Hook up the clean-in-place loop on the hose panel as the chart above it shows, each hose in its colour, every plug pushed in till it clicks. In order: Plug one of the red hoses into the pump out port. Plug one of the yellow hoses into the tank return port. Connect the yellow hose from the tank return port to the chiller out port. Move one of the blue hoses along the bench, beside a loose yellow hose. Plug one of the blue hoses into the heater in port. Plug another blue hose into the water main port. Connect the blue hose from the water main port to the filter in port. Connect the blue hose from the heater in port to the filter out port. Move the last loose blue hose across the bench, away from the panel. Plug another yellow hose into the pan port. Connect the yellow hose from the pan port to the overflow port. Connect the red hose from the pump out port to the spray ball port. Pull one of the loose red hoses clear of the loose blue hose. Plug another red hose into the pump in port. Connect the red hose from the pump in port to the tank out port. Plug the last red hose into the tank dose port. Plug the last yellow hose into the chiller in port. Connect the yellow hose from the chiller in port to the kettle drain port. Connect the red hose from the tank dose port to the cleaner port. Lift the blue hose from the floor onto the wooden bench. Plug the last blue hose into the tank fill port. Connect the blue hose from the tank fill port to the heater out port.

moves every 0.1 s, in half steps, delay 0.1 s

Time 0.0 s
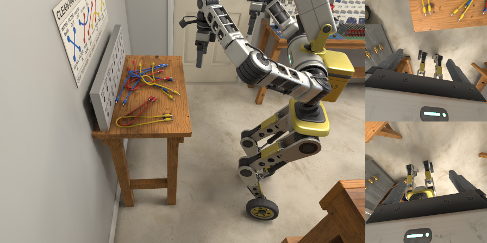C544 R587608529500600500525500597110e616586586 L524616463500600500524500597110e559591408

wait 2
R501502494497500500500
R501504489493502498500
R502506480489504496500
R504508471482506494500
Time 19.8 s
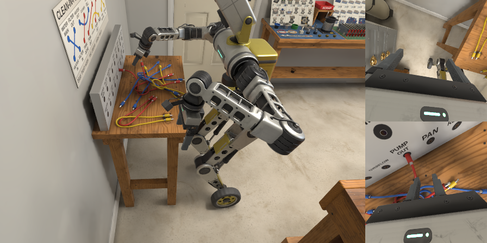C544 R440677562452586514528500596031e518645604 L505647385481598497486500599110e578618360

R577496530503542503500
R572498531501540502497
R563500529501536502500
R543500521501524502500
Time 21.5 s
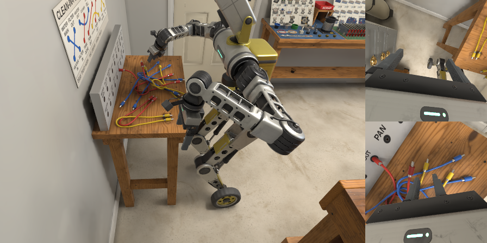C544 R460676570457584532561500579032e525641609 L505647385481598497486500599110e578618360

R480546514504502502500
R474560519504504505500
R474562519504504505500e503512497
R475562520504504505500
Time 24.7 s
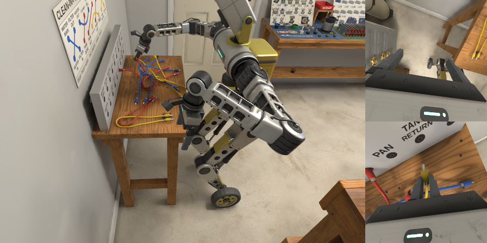C544 R429686590456590503508501600016e523640608 L505647385481598497486500599110e578618360

R453508525502468493500
R470506511
R483500504
R490498500
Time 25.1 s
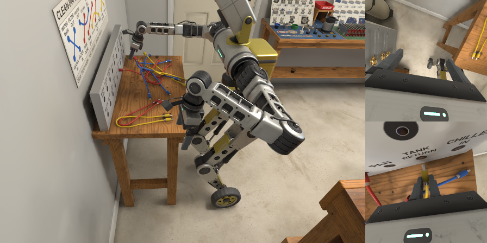C544 R422687593459591497494500600016e516642604 L505647385481598497486500599110e578618360

R493498501500498500500
R494498499
R494498499
hold
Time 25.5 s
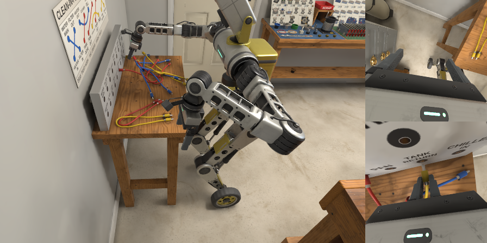C544 R420687593459591497494500600016e515643603 L505647385481598497486500599110e578618360

hold
hold
hold
R497498500501500494500
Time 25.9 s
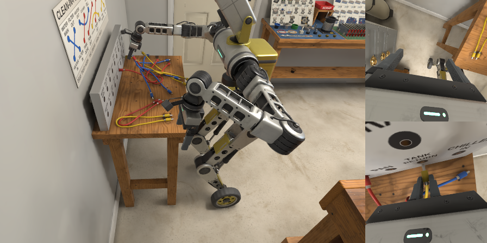C544 R420687593459591497494500600016e515643603 L505647385481598497486500599110e578618360

R493498501502500490500
R490498500
R489498499
R489498499
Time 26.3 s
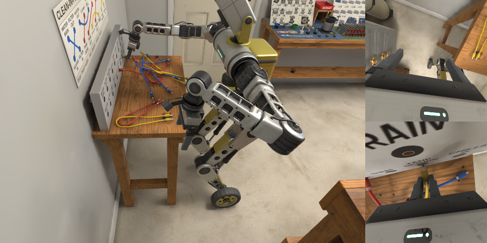C544 R419687593463593498494500600016e511643600 L505647385481598497486500599110e578618360

R487498500
R484498500
R482498500500498500500
R480498498
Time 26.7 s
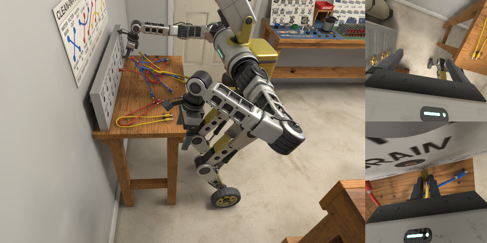C544 R417687593464593498493500600016e508643597 L505647385481598497486500599110e578618360

R479498499
R480498498
hold
hold
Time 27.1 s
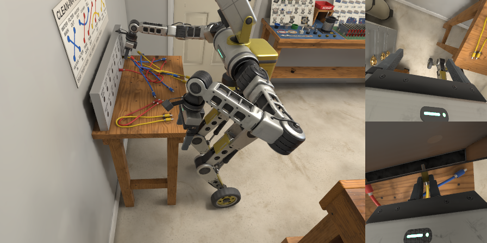C544 R415687593465594498493500600016e506642596 L505647385481598497486500599110e578618360

R496500498
R502500499
R504500499500500503500
hold
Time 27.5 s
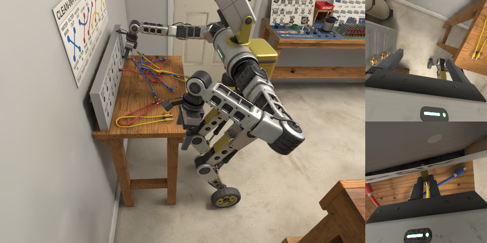C544 R415687593463593498494500600016e507643597 L505647385481598497486500599110e578618360

hold
R502500499500498500514
hold
R501500502
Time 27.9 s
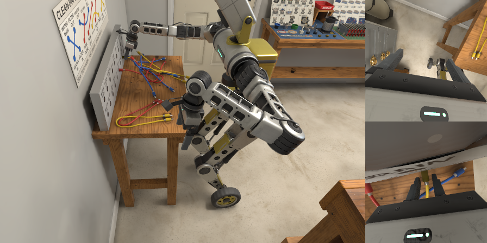C544 R415687593463593498493499600030e508643597 L505647385481598497486500599110e578618360

hold
R501496502
R511476501500502500500
R524458507498508501504
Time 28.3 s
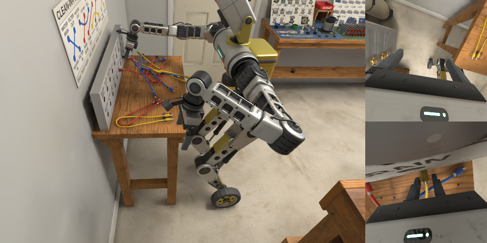C544 R416685593463593498493500600030e508642598 L505647385481598497486500599110e578618360

R538460521499526506500
R551476533501544507500
R556488542500552510497
R555496545502556512500e557474541
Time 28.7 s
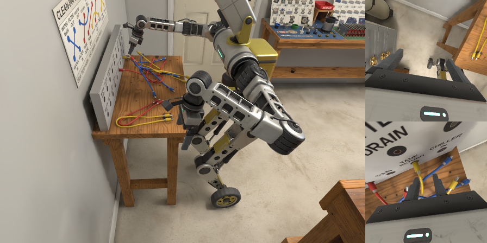C544 R426679600459591509521500598034e519639607 L505647385481598497486500599110e578618360

R554500546503558510500e551470533
R550500545505556509500
R545502538504548507500
R534502529504538507500
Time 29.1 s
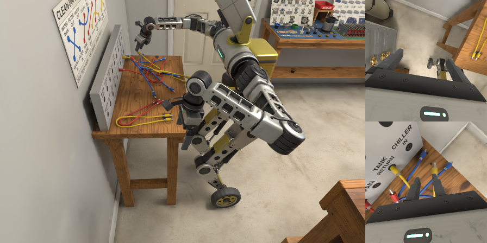C544 R437679609460587529558500582031e529633613 L505647385481598497486500599110e578618360

R518502516503522503500
R507502505500508500504
hold
hold
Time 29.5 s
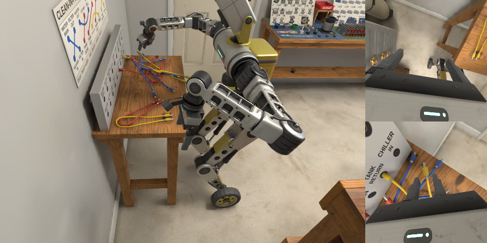C544 R440679611461586533566500575035e530632613 L505647385481598497486500599110e578618360

R500500500500500500497
hold
hold
R491528508505500503494
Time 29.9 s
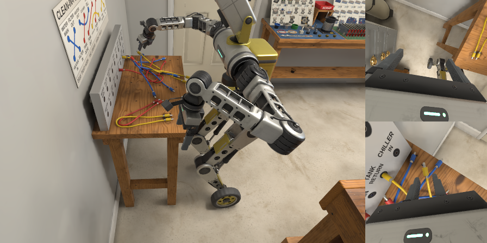C544 R440679611461586533566500575032e530632613 L505647385481598497486500599110e578618360

R480554514508500506500
R476560517505500506500
R480546519504502505500
R489526512
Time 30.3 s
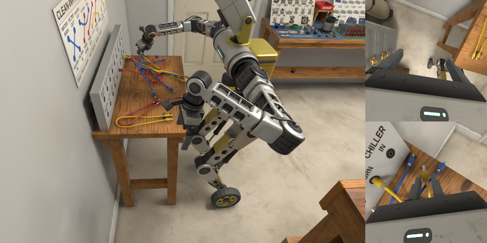C544 R435690615459583537566499575026e528637611 L505647385481598497486500599110e578618360

R495508504
hold
hold
hold
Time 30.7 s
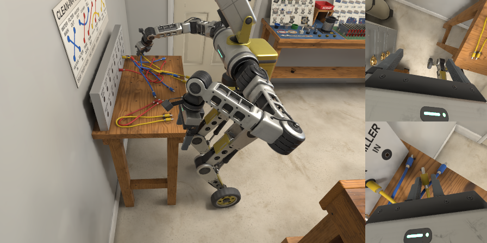C544 R435691615458583538566499575026e527638611 L505647385481598497486500599110e578618360

hold
hold
R500498500
hold
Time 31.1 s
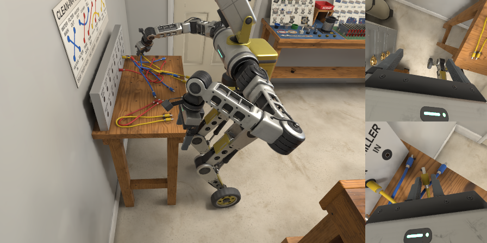C544 R435691615458583538566499575026e528638611 L505647385481598497486500599110e578618360

hold
hold
hold
hold
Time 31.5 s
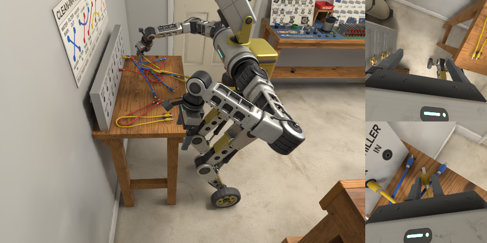C544 R435691615458583538566499575026e528638611 L505647385481598497486500599110e578618360

R500500500498500501474
R500498497
hold
hold
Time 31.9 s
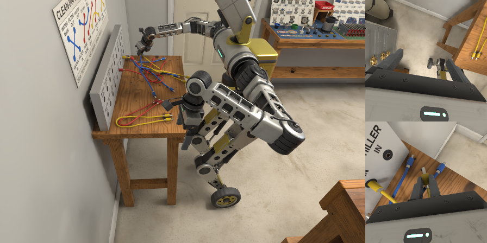C544 R435691615458583537567500575016e528638611 L505647385481598497486500599110e578618360

hold
hold
hold
R505474493499496498500
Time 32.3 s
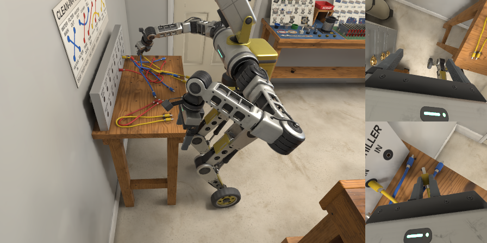C544 R435691615458583537566500575016e528638611 L505647385481598497486500599110e578618360

R507448489499492498500
R498430491496476495500
R484428493494456489500
R475434498494446487500
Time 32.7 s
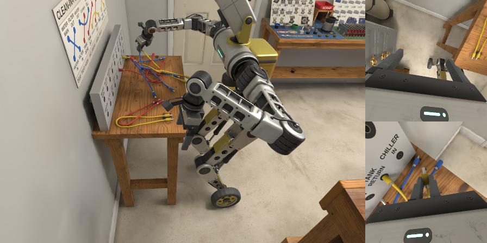C544 R434678613455585527552500586016e529633613 L505647385481598497486500599110e578618360

R472444500494442487500
R470452501496440485500
R467456504497442484500
R466468502500452487500
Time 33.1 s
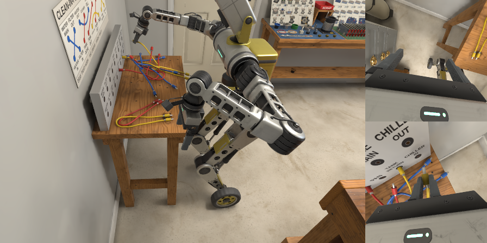C544 R428667613458591504512500599016e521633609 L505647385481598497486500599110e578618360

R467482498501462492500
R475492498502478496500
R482496500
R487498500
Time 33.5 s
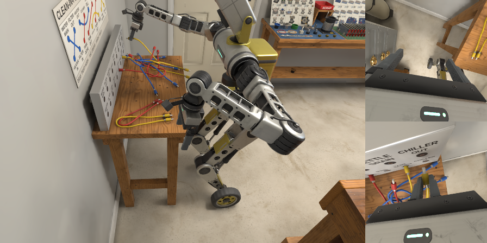C544 R422664613462592497494501600016e512633603 L505647385481598497486500599110e578618360

R490498500
R493500501
R493500501
hold
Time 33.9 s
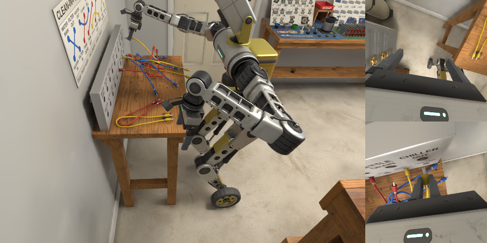C544 R420664613462592497494500600016e510633602 L505647385481598497486500599110e578618360

hold
hold
hold
hold
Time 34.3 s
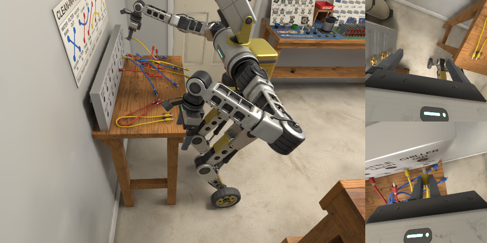C544 R420664613462592498494500600016e510633602 L505647385481598497486500599110e578618360

hold
R497502503500498500500
R494504505
R488502502
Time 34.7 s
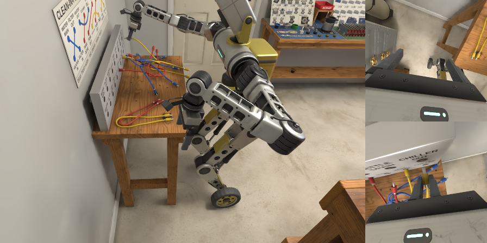C544 R420665613462592497493500600016e509633601 L505647385481598497486500599110e578618360

R487500500
R489500499
R490500498
R490500500
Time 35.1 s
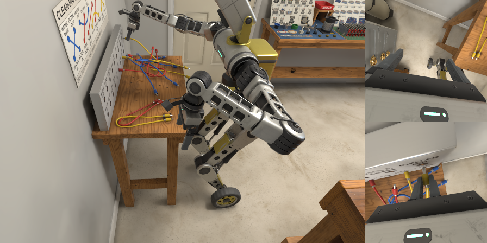C544 R417665613462592497493500600016e506632599 L505647385481598497486500599110e578618360

R489500499
R486500499
R486498499
R484500500
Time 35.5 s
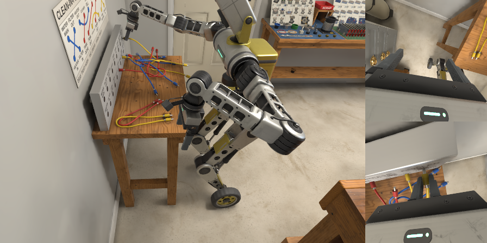C544 R415665613462592497493500600016e503631597 L505647385481598497486500599110e578618360

R483502498
R482502497501500502500
R482502497
hold
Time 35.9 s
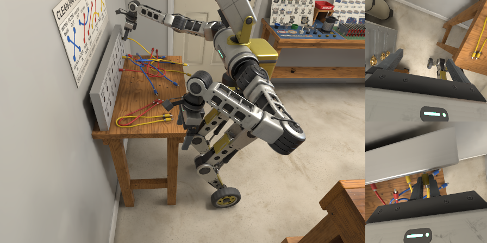C544 R413665613462592497493500600016e501630594 L505647385481598497486500599110e578618360

R487502497
hold
hold
R499502498
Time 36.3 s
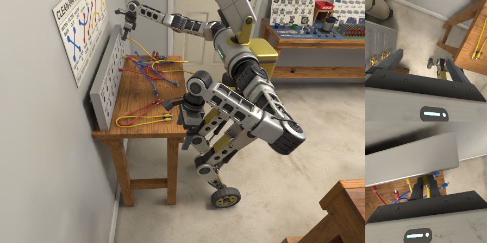C544 R412665613462592498493500600016e500630594 L505647385481598497486500599110e578618360

R504502499
hold
hold
hold
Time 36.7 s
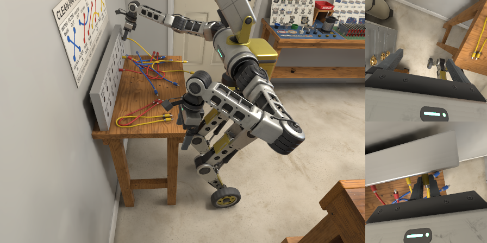C544 R412665613460592498494500600016e502631595 L505647385481598497486500599110e578618360

hold
hold
hold
hold
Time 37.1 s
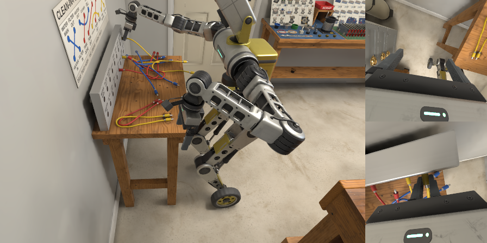C544 R412665613460592498494500600016e502631595 L505647385481598497486500599110e578618360

hold
hold
hold
hold
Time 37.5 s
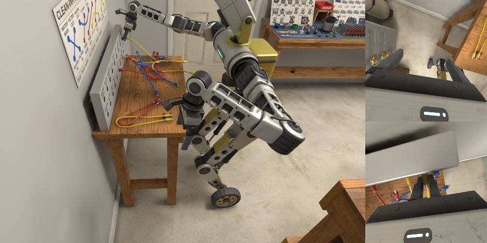C544 R412665613460592498494500600016e502631595 L505647385481598497486500599110e578618360

hold
hold
R504502499500498497515
hold
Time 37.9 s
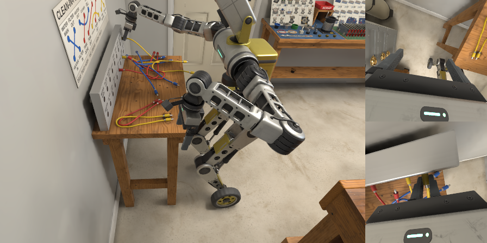C544 R412665613461592498493500600021e502631595 L505647385481598497486500599110e578618360

hold
R500502500
R500500500
R509480498
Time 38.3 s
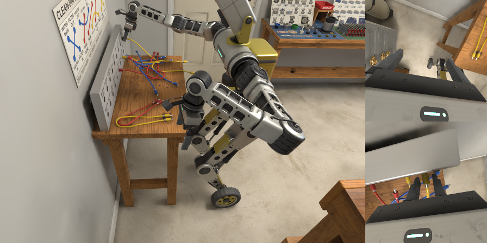C544 R413665613461592497493500600031e501631595 L505647385481598497486500599110e578618360

R520458496
R539460478498500501500
R557476459e563512552
R567490443500502500500
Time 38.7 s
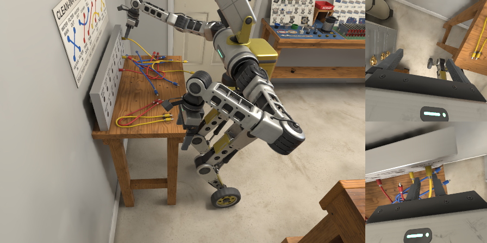C544 R420658608460592497493500600031e510631602 L505647385481598497486500599110e578618360

R571500432500502500500
R566512423499504498500
R555524419499506493500
R544530415498510488500
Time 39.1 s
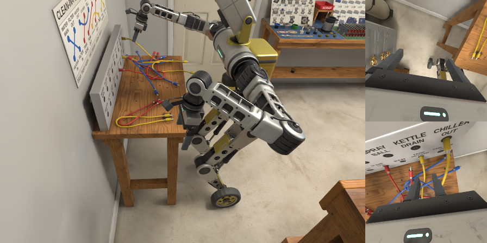C544 R434660592462592499496499600031e521632609 L505647385481598497486500599110e578618360

R540532410499512486500
R537538416499514486500
R531548428497512487500
R525554446498510488500
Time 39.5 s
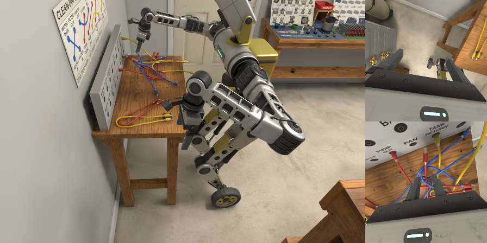C544 R441668575471596502506500600031e518637607 L505647385481598497486500599110e578618360

R518552462499510493500
R512538477499506496500
hold
hold
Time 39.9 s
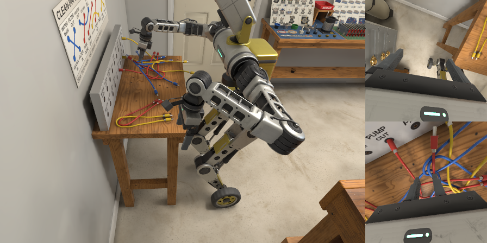C544 R444676569474597503511500599031e517640606 L505647385481598497486500599110e578618360

R498504501500500500500
R493522501
R487544503
R485550504
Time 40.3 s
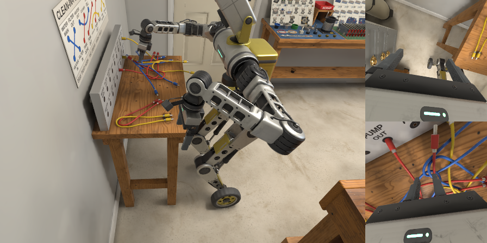C544 R443680570474597503511500599031e517641605 L505647385481598497486500599110e578618360

R488548502e500510497
R489540499e496508495
R489532499
R494518499
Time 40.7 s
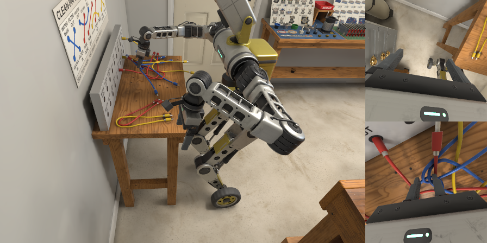C544 R440689570474597503511500599031e517644604 L505647385481598497486500599110e578618360

hold
R500500500
R500500500500500500469
hold
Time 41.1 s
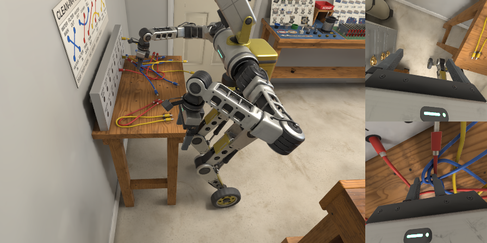C544 R440690570474597503511500599020e517644604 L505647385481598497486500599110e578618360

hold
hold
hold
hold
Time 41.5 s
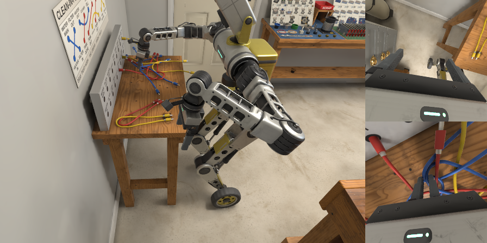C544 R440690570475597503510500599014e517644604 L505647385481598497486500599110e578618360

hold
hold
hold
hold
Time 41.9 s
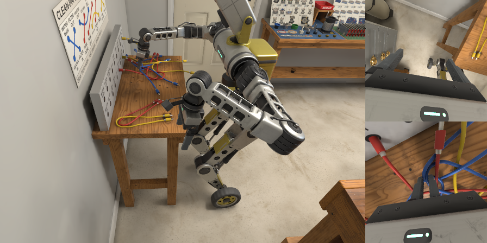C544 R440690570475597502510500599014e517644604 L505647385481598497486500599110e578618360

hold
hold
hold
hold
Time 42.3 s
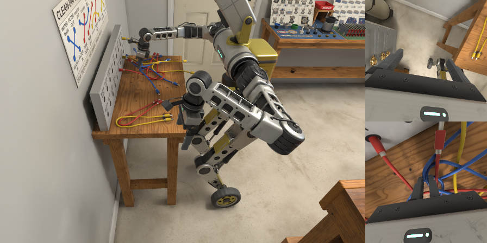C544 R440690570475597502510500599014e517644604 L505647385481598497486500599110e578618360

hold
hold
hold
hold
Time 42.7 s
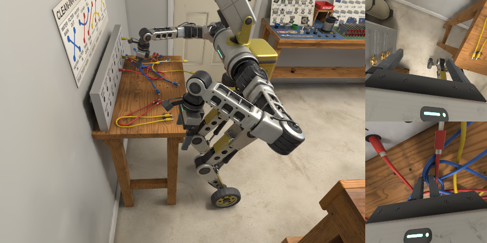C544 R440690570475597502510500599014e517644604 L505647385481598497486500599110e578618360

hold
hold
hold
hold
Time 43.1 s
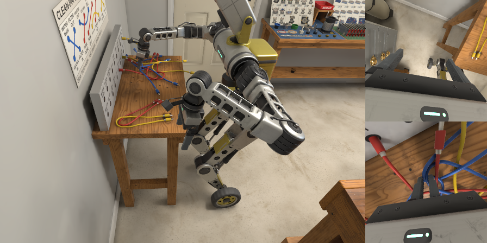C544 R440690570475597502510500599014e517644604 L505647385481598497486500599110e578618360

hold
hold
hold
hold
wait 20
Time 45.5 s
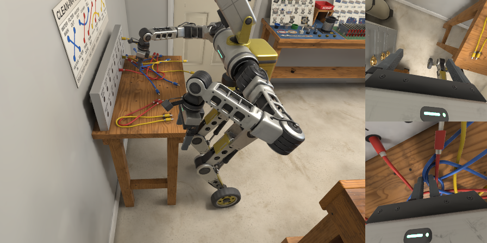C544 R440690570474597503510500599014e517644604 L505647385481598497486500599110e578618360

hold
hold
hold
hold
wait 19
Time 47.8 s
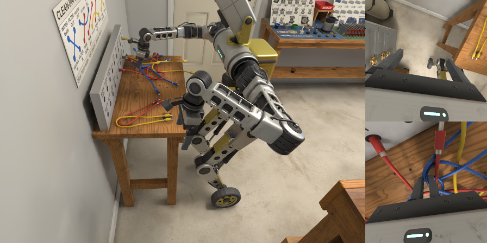C544 R440690570475597503510500599014e517644604 L505647385481598497486500599110e578618360

hold
hold
hold
hold
hold
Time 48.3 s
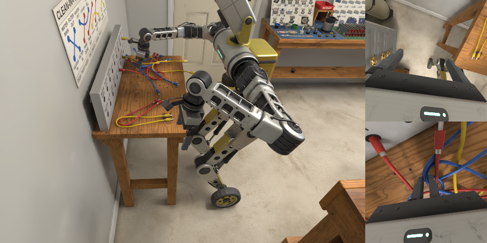C544 R440690570475597503510500599014e517644604 L505647385481598497486500599110e578618360

hold
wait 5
R496492480491500502500
R495484460481498505500
R495480447477496506500
